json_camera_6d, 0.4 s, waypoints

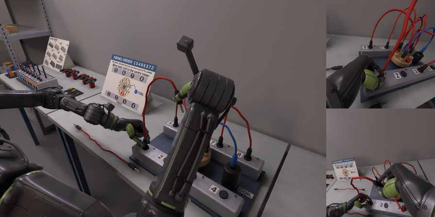R 49 -34 552, -54 22 82, 74 -33 58, 4, tips 13 33 124, 16 58 126, 6 46 62, -10 43 56, -22 43 50. L -70 134 767, 58 81 -10, -65 38 -65, 1, tips 15 -35 123, 16 -57 125, 7 -45 63, -10 -43 56, -22 -42 51. Base. Camera 602, -2 -86 -50
{"right": {"position": [0.049, -0.034, 0.552], "rotation": [-0.399, -0.917, -0.015, 0.744, -0.333, 0.579], "gripper": 0.004, "thumb": [0.013, 0.033, 0.124], "index": [0.016, 0.058, 0.126], "middle": [0.006, 0.046, 0.062], "ring": [-0.010, 0.043, 0.056], "little": [-0.022, 0.043, 0.050]}, "left": {"position": [-0.070, 0.134, 0.767], "rotation": [0.487, -0.447, -0.750, -0.652, 0.385, -0.653], "gripper": 0.001, "thumb": [0.015, -0.035, 0.123], "index": [0.016, -0.057, 0.125], "middle": [0.007, -0.045, 0.063], "ring": [-0.010, -0.043, 0.056], "little": [-0.022, -0.042, 0.051]}, "base": [0.000, 0.000, 0.000]}

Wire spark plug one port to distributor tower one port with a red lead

{"right": {"position": [0.059, -0.009, 0.567], "rotation": [-0.370, -0.928, -0.030, 0.758, -0.321, 0.567], "gripper": 0.000, "thumb": [0.017, 0.055, 0.116], "index": [0.020, 0.036, 0.117], "middle": [0.006, 0.046, 0.062], "ring": [-0.010, 0.044, 0.056], "little": [-0.022, 0.043, 0.050]}, "left": {"position": [-0.072, 0.130, 0.767], "rotation": [0.484, -0.449, -0.751, -0.652, 0.388, -0.652], "gripper": 0.000, "thumb": [0.023, -0.075, 0.101], "index": [0.025, -0.018, 0.100], "middle": [0.007, -0.045, 0.063], "ring": [-0.010, -0.044, 0.055], "little": [-0.021, -0.042, 0.051]}, "base": [0.000, 0.000, 0.000]}
